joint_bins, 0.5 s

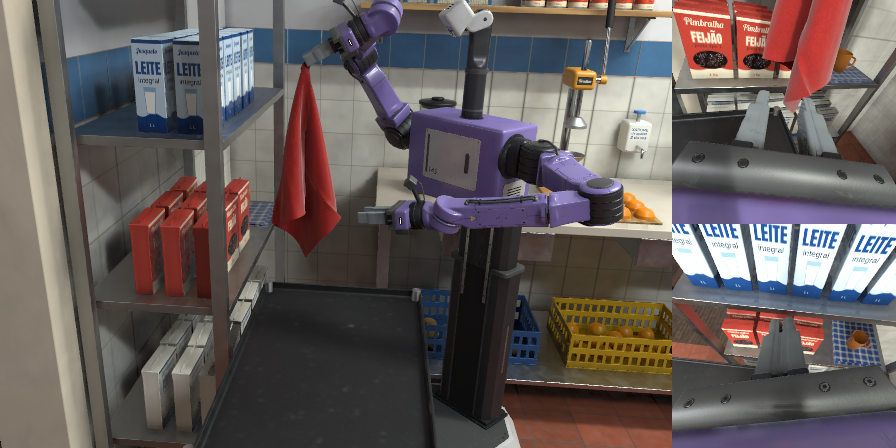R joints 145 13 78 72 24 140 13, 543 -135 1498, 66 -56 -50, -54 -81 20, 2. L joints 88 65 78 124 2 -6 82, 497 45 1131, 43 -89 -18, -90 -43 0, 33. Torso joints 831. Camera 1513 1101 1651, -61 -71 -35, -76 65 3

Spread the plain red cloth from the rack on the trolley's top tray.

122 155 146 162 140 92 95 12 128 128 128 128 128 128 128 90 128
